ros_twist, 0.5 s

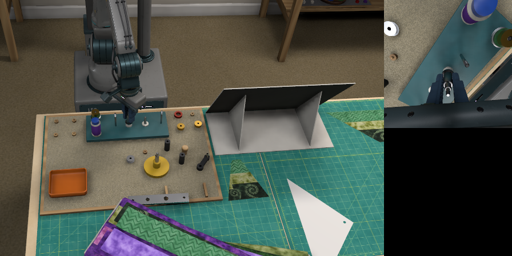R 370 56 68, 0 0 -100, -76 -65 0, 15. Base. Camera 1443 -17 1223, -65 18 -74, 16 98 9

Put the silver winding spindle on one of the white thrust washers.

twist: {linear: {x: 0.002, y: 0.000, z: -0.015}, angular: {x: 0.00, y: 0.00, z: 0.00}}
gripper: {position: 0.030}
cmd_vel: {linear: {x: 0.000, y: 0.000}, angular: {z: 0.000}}
